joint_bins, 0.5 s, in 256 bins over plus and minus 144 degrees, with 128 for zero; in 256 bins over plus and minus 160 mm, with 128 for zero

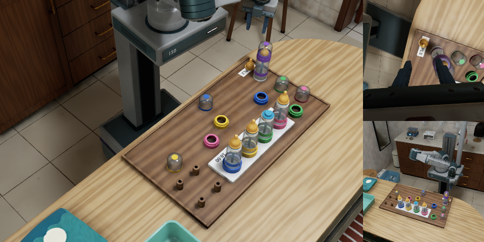R joints -149 -66 -84 136 -69 77 -16, 330 195 204, 0 0 -100, 87 49 0, 47. Torso joints 585. Base. Camera 1181 -906 1260, -49 43 -76, 65 76 1

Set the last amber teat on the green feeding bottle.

123 126 114 130 116 120 122 110 127 128 128 128
